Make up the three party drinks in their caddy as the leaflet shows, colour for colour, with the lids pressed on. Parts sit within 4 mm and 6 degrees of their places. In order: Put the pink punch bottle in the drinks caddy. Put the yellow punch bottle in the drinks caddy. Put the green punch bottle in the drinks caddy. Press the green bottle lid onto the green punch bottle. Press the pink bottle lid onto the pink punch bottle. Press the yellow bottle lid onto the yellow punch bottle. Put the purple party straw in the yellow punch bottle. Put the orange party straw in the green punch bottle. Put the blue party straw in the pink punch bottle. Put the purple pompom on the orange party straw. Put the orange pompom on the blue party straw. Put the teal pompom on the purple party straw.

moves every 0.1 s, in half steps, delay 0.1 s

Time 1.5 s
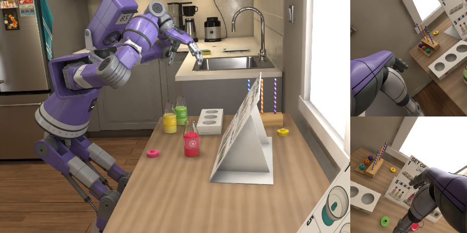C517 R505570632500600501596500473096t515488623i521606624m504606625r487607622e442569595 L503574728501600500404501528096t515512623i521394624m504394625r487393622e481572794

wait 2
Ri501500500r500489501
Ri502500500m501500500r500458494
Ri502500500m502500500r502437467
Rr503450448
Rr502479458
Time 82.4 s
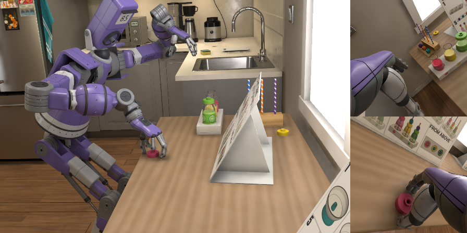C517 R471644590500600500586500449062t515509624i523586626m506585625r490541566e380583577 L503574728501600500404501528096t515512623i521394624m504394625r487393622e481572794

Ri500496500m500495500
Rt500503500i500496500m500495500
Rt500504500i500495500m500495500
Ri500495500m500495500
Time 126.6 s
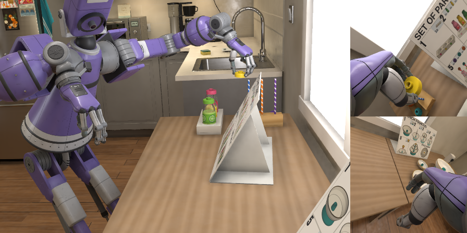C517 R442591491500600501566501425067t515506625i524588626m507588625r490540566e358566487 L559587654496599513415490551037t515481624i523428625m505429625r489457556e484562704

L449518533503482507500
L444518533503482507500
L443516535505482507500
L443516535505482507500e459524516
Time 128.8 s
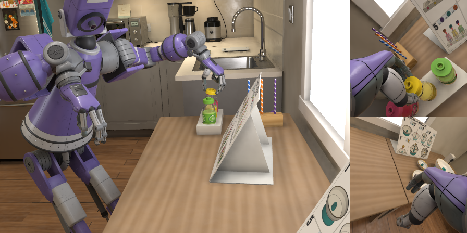C517 R442591491500600501566501425067t515506625i524588626m507588625r490540566e357566487 L533607671483598513406480528037t515481624i523428625m505429625r489457556e460574712

L500510500
L498508501t503462487m501518494
hold
L496500501
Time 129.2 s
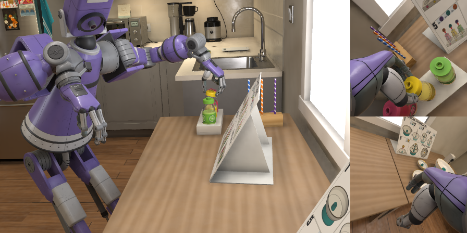C517 R442591491500600501566501425067t515506625i524588626m507588625r490540566e357566487 L533609671482598512406479528038t515481624i523428625m506428625r489457556e459574712

L494500502
L494502502
L494502502
L496502500
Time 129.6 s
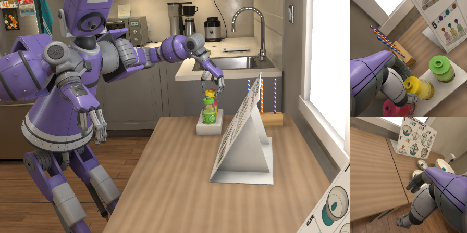C517 R442591491500600501566501425067t515506625i524588626m507588625r490540566e357566487 L532609671482598512406479528038t514481624i524428625m506428625r489457556e458574712

L496502500
L498502501499500498500
L498502501499500496500
L496502500497500493500
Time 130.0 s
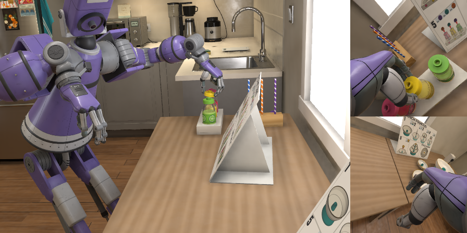C517 R442591491500600501566501425067t515506625i524588626m507588625r490540566e357566487 L531609671483598512406480528038t514481624i524428625m506428626r489457556e457575713

L496502500498500490500
L496502501497500488500
L496502501497500486500
L496502501495500487500e471522496
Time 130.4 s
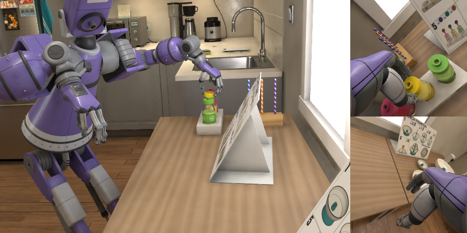C517 R442591491500600501566501425067t515506625i524588626m507588625r490540566e357566487 L531610671492599510405489529038t514481624i524428625m506428626r489457556e451577713

L496502501496500489500
L496502501496500489500
L497502499498500490500
L497502499498500490500
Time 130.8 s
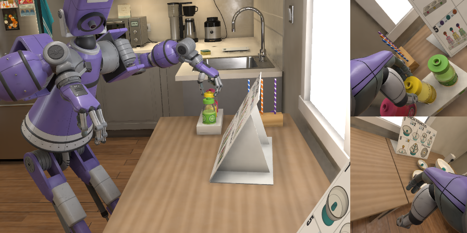C517 R442591491500600501566501425067t515506625i524588626m507588625r490540566e357566487 L530610671500600507404498529038t514481624i524428625m506428626r489457556e446581712

L498502501497500493500t505462486
L498502501
L500504500499500498500
L500504500
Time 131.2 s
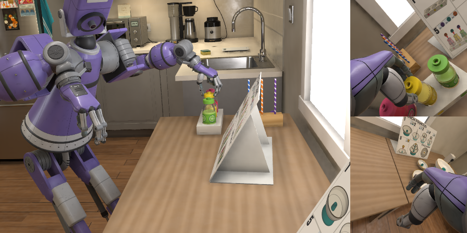C517 R442591491500600501566501425067t515506625i524588626m507588625r490540566e357566487 L530611671504600506404502529038t515481624i524428625m506428626r489457556e443582712

L500504500
L500504500
L500504500
L500504500
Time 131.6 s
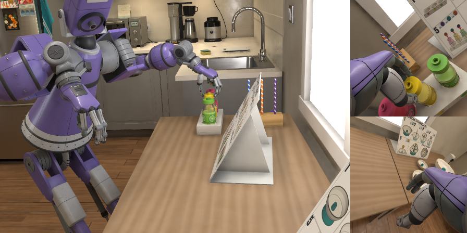C517 R442591491500600501566501425067t515506625i524588626m507588625r490540566e357566487 L530611671504600506404502529037t515481624i524428625m506428626r489457556e443582712

L502504499
L502506499
L500506500
L500508500
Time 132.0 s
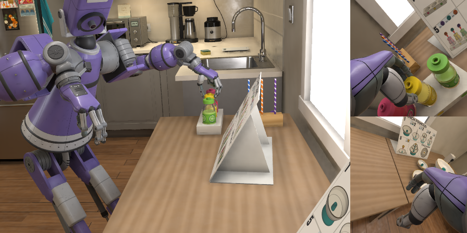C517 R442591491500600501566501425067t515506625i524588626m507588625r490540566e357566487 L531612671504600506404502529037t514481624i524428625m506428625r489457556e443582712

L500500500
hold
Lt506462486
hold
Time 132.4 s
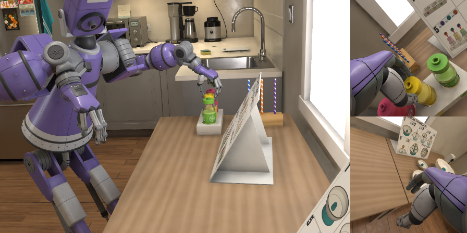C517 R442591491500600501566501425067t515506625i524588626m507588625r490540566e357566487 L531612671504600506404502529037t515481624i524428625m506428625r489457556e443582712

hold
hold
hold
L500506500
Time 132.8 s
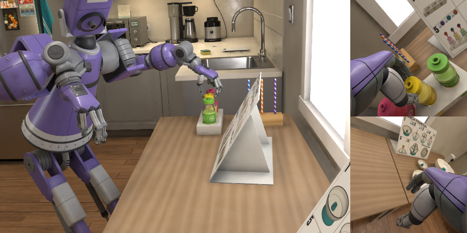C517 R442591491500600501566501425067t515506625i524588626m507588625r490540566e357566487 L531612671504600506404502529037t516481624i524428625m506429625r489457556e443582712

L499512498
L500516500
L500518500
L500520500
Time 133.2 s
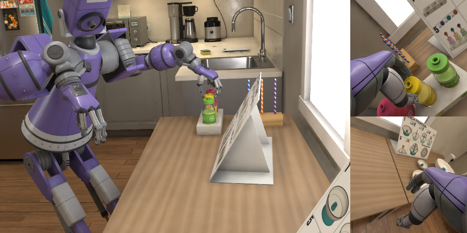C517 R442591491500600501566501425067t515506625i524588626m507588625r490540566e357566487 L531612671505600506404503529037t515481624i524428625m506429625r489457556e443582712

L500522500t503461487i498520495m499518493
hold
hold
L498522501
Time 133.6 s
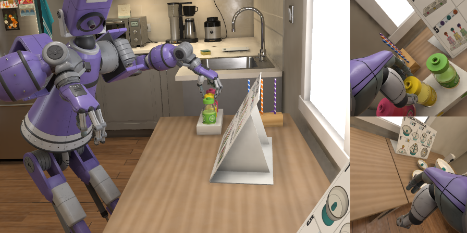C517 R442591491500600501566501425067t515506625i524588626m507588625r490540566e357566487 L531612671505600506404503529037t514481624i524429625m505429624r489457556e443582712

hold
hold
hold
L499524503
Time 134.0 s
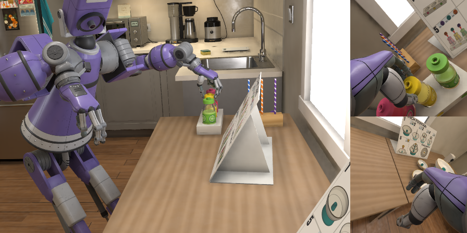C517 R442591491500600501566501425067t515506625i524588626m507588625r490540566e357566487 L531612671505600506404503529037t514481624i524429625m505429624r489457556e443582712

hold
hold
hold
hold
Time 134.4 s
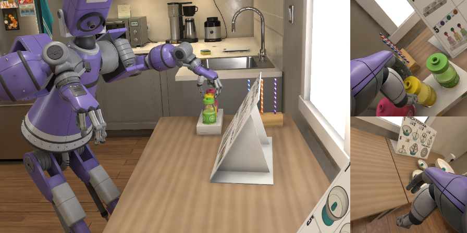C517 R442591491500600501566501425067t515506625i524588626m507588625r490540566e357566487 L531613671505600506404503529037t514481624i524429625m505429624r489457556e443582712

L501508502501500502500
L501512502
L500510504
L498504505
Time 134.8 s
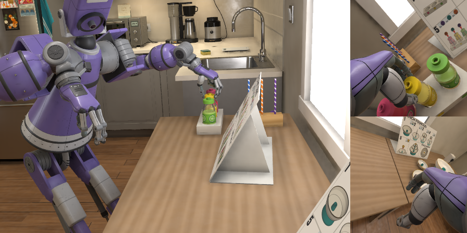C517 R442591491500600501566501425067t515506625i524588626m507588625r490540566e357566487 L531612671505600506404503529037t514481624i524429625m505429624r489457556e443581712

L499500503
L498498501
L498498501
hold
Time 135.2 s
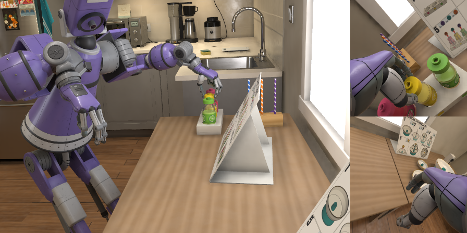C517 R442591491500600501566501425067t515506625i524588626m507588625r490540566e357566487 L531612671505600506404503529037t514481624i524428626m505429625r489457556e443581712

hold
hold
Lt502480496i499510498m500510497
L500498500t501500500i500501500m500501500
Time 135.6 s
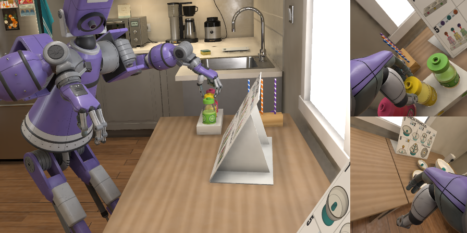C517 R442591491500600501566501425067t515506625i524588626m507588625r490540566e357566487 L531612671505600506404503529038t514482624i525428626m505429625r489457556e442581712

Lt500501500i500499500m500499500
Lt500501500i500498500m500498500
Lt500501500i500498500m500498500
Lt500501500i500497500m500498500
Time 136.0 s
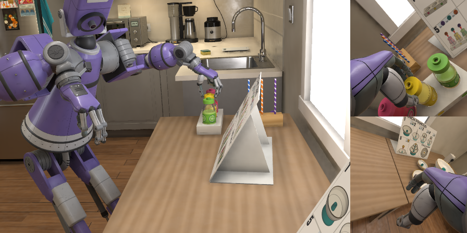C517 R442591491500600501566501425067t515506625i524588626m507588625r490540566e357566487 L531612671505600506404503529043t515484624i525426626m505427625r489457556e443581712

Lt500506500i499493500m500492500r500502504
Lt500510500i499488500m501487500r500501505
Lt500508500m501490500r500501505
Lt500504500r500501505
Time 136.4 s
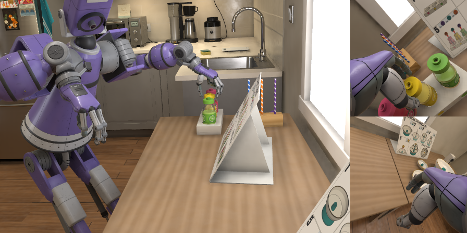C517 R442591491500600501566501425067t515506625i524588626m507588625r490540566e357566487 L531612671504600506404503529063t515493624i524415626m506415625r489458561e443581712

Lr500501505
Lt500499500
hold
hold
L500492500r501501501
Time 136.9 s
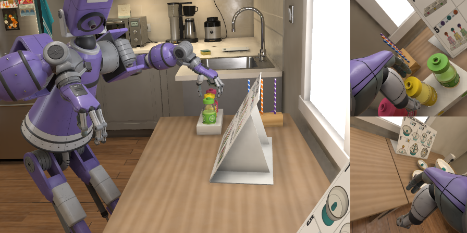C517 R442591491500600501566501425067t515506625i524588626m507588625r490540566e357566487 L531612671504600506404503529064t515493624i524414626m506414625r490459566e443581712

L500482500
L500468500e511496500
L499458498
L502450499
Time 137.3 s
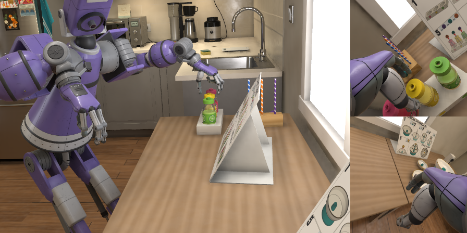C517 R442591491500600501566501425067t515506625i524588626m507588625r490540566e357566487 L531607671505600506404503529064t515493624i524414626m506414625r490460566e444580712

L506446500e529488504
Re502502499 L515448500499502503500
L523452499499504503500
L534458499498506501500
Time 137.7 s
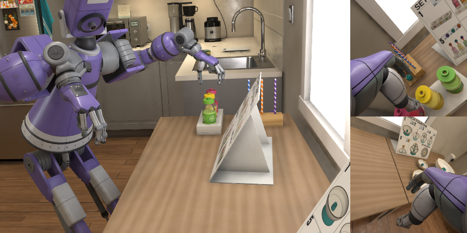C517 R442591491500600501566501425067t515506625i524588626m507588625r490540566e357566487 L533595671504600505405502530064t515493624i524413626m506414625r490460566e451576713

L540466497496508501500
L546470497497510503500e554484494
L550474496497510503500
L554476494496510501500
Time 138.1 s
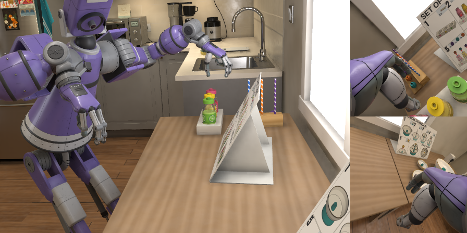C517 R442591491500600501566501425067t515506625i524588626m507588625r490540566e357565487 L541589671502600503406501535064t515493624i524413626m506414625r490460566e459573712

L554478494496510501500
L551476497498510501500
L544478498498508501500
L533484498498506501500
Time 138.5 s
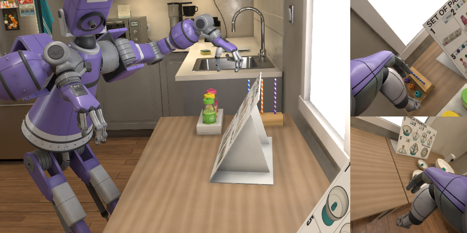C517 R442591491500600501566501425067t515506625i524588626m507588625r490540566e357565487 L552584670501600501409500542064t515493624i524413626m506414625r490460566e470568710

L521488498498504501500
L510494498
hold
hold
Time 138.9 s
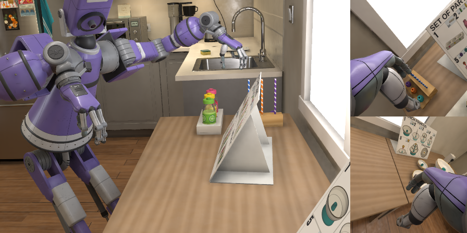C517 R442591491500600501566501425067t515506625i524588626m507588625r490540566e357565487 L556582669500600500410500544064t515493624i524413626m506414625r490460566e474566709

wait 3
L499500498 B499501500
L498500494 B499502500
L500500494 B498503500
L499500492 B498504500
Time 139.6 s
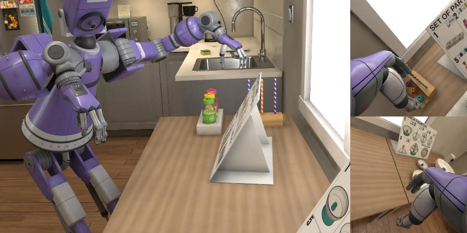C517 R442591492500600501566501425067t515506625i524588626m507588625r490540566e357565487 L556582669500600500410500544064t515493624i524413626m506414625r490460566e474566709

L498500490 B498505500
L498500490 B498505500
L499500487 B497506500
L499500486 B496506500
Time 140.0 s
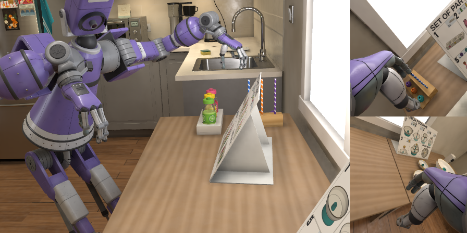C517 R443591494500600501566501425067t515506625i524588626m507588625r490540566e358565490 L556582669500600500410500544064t515493624i524413626m506414625r490460566e475565712

L498500484e509504496 B496507500
Re502504499 L498500484 B496508500
L499500481 B496509500
L499500481 B495509500
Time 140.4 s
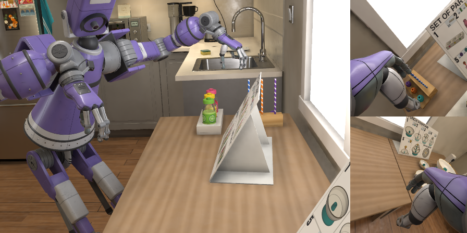C517 R443591497500600501566501425067t515506625i524588626m507588625r490540566e358566493 L556581669500600500410500544064t515493624i524413626m506414625r490460566e477565714

L498502477 B495509500
L498498477e510502494 B494510500
L497500475 B494511501
L497500475 B494511501
